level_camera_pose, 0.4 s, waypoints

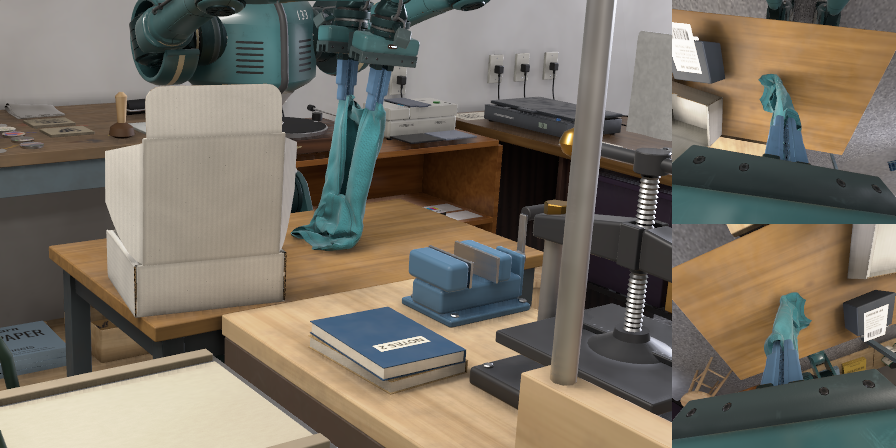R 79 297 1857, -14 99 5, -89 -10 -45, 3. L 28 297 1953, -5 99 -14, 89 10 45, 4. Base. Camera 561, 1 27 96, 100 -4 0
R520574714486599505411490455003 L507574738495599486589510545004 B500500500

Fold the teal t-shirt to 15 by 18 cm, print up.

R521575715486599505411490455004 L508575739495599486589511545004
